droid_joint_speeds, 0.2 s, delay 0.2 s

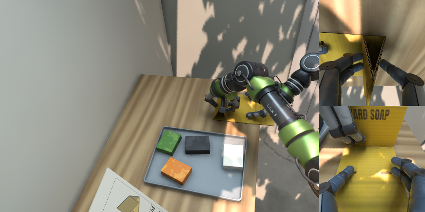R joints 1 0 90 60 -80 25, 583 -77 21, 71 42 -57, 56 -82 10, 75, tips 0 -45 145, 12 47 147, -12 47 147. L joints -24 20 79 -31 -63 -114, 650 4 37, 21 -19 -96, 85 52 8, 29, tips 0 23 143, 12 -24 145, -12 -23 145. Torso joints 685. Base. Camera 219 551 774, 59 -38 -71, -67 -73 -16

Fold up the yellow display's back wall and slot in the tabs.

[0.00, 0.00, 0.00, 0.00, 0.00, 0.00, 0.38, 0.000, 0.000, 0.000, 0.000, 0.000, 0.000, 0.000, 0.000, 0.000, 0.01, 0.01, -0.01, 0.02, -0.01, -0.02, 0.95, 0.000, -0.020, -0.003, 0.000, 0.016, -0.005, 0.000, 0.027, -0.005, 0.000, 0.000, 0.000, 0.00]
